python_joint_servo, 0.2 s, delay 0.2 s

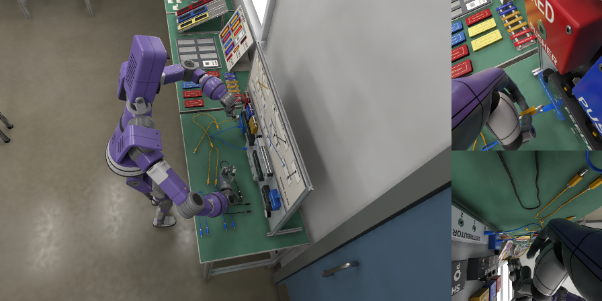R joints 70 54 -108 75 17 56 -107, 457 -150 146, 52 76 39, -32 60 -73, 6, tips 18 32 106, 18 62 107, 6 44 74, -10 41 66. L joints 80 35 -81 90 56 -89 150, 528 151 146, 24 -41 -88, -3 -91 42, 0, tips 18 -35 106, 19 -56 108, 6 -45 62, -10 -43 56. Torso joints 525. Base. Camera 153 -886 1576, 17 50 -85, 98 -19 8
right.servo_j([1.214, 0.939, -1.877, 1.317, 0.297, 0.977, -1.871])
right.gripper.move(0.006)
right.move_thumb(0.018, 0.032, 0.106)
right.move_index(0.018, 0.062, 0.107)
right.move_middle(0.006, 0.044, 0.074)
right.move_ring(-0.010, 0.041, 0.066)
left.servo_j([1.395, 0.618, -1.422, 1.566, 0.977, -1.560, 2.619])
left.gripper.move(0.000)
left.move_thumb(0.018, -0.035, 0.106)
left.move_index(0.019, -0.056, 0.108)
left.move_middle(0.006, -0.045, 0.062)
left.move_ring(-0.010, -0.043, 0.056)
torso.move(0.525)
base.move(0.000, 0.000, 0.000)

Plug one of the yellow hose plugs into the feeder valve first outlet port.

right.gripper.move(0.007)
right.move_thumb(0.017, 0.031, 0.107)
right.move_index(0.018, 0.063, 0.108)
right.move_middle(0.006, 0.044, 0.075)
left.servo_j([1.397, 0.601, -1.416, 1.530, 0.975, -1.552, 2.609])
left.move_thumb(0.019, -0.041, 0.103)
left.move_index(0.020, -0.051, 0.106)
left.move_ring(-0.010, -0.043, 0.057)
